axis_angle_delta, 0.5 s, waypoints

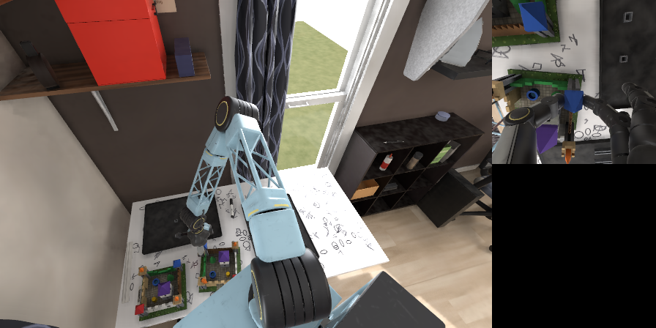R 523 22 117, 0 -2 -100, 85 -53 1, 28, tips 0 -28 175, 30 95 176, 0 24 177, -30 99 175. Base. Camera 4 153 1216, 55 -43 -72, -62 -79 0

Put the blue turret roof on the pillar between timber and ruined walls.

position: 0.0 0.0 -0.5; rotation: 0.09 0.17 -0.98 0.5; gripper: 1.3; thumb: 0.0 1.2 -0.4; index: 0.0 0.1 0.0; middle: 0.0 -1.8 -0.7; ring: 0.0 0.0 0.0
base: 0.0 0.0 0.0
